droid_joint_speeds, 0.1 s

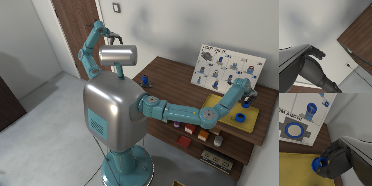R joints 97 73 -64 70 -115 71 -153, 594 -617 76, 0 0 -100, 85 -53 0, 28, tips 15 23 124, 24 65 125, 7 66 126. L joints 105 71 -31 116 89 -115 39, 440 368 261, 0 0 -100, -100 0 0, 96, tips 15 12 123, 21 -106 124, 4 -106 125. Torso joints 157. Base. Camera -436 -739 999, 51 54 -67, 66 -75 -10

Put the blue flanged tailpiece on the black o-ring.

[0.03, 0.09, 0.02, 0.37, -0.05, 0.17, 0.26, 0.87, 0.003, 0.013, 0.000, 0.000, 0.000, 0.000, -0.006, -0.010, 0.000, 0.00, 0.01, 0.00, 0.00, 0.00, 0.00, 0.00, 0.00, 0.000, 0.000, 0.000, 0.000, 0.000, 0.000, 0.000, 0.000, 0.000, 0.000, 0.000, 0.000, 0.00]
